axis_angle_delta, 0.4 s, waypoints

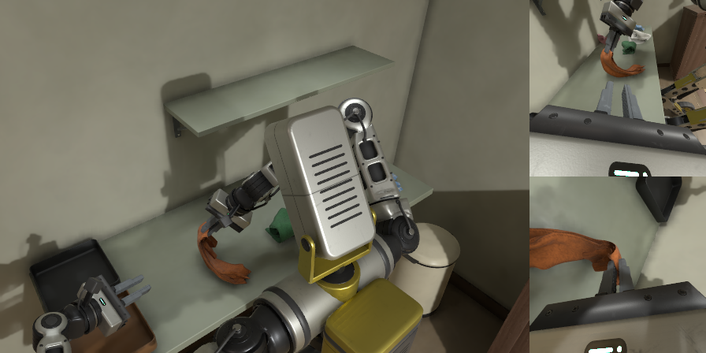R 428 47 116, 48 44 -76, 56 51 65, 7. L 353 275 141, 20 -94 -28, -91 -8 -40, 17. Base. Camera -303 468 917, 61 -52 -60, -65 -76 0

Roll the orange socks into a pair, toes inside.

right position: 3.2 2.8 -2.9; rotation: -0.78 0.62 0.01 1.7; gripper: 0.8
left position: 0.0 0.0 0.0
